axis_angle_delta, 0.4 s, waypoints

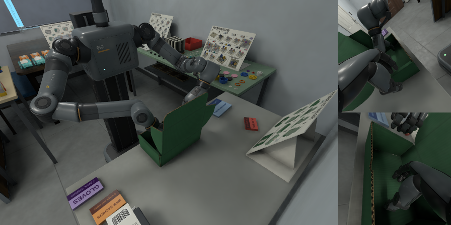R 549 -24 821, -2 -5 -100, 57 82 -6, 68, tips 16 4 124, 27 88 125, 6 89 124, -16 89 121. L 534 152 908, 0 0 -100, 0 100 0, 35, tips 17 -21 123, 26 -72 125, 6 -72 125, -15 -73 121. Base. Camera 1012 -361 1458, -62 48 -62, 64 77 -4

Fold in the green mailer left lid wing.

right position: -0.1 -0.3 -1.4; rotation: -0.74 0.66 -0.15 2.5; gripper: 7.4; thumb: 0.0 0.1 0.0; index: 0.1 0.7 0.0; middle: 0.0 0.5 0.1; ring: 0.0 -0.1 0.0
left position: 0.3 -0.2 -0.7; rotation: -0.34 0.94 0.06 0.2; gripper: 3.5; thumb: 0.0 0.0 0.0; index: 0.0 0.0 0.0; middle: 0.0 0.0 0.0; ring: 0.0 0.0 0.0
base: 0.0 0.0 0.0
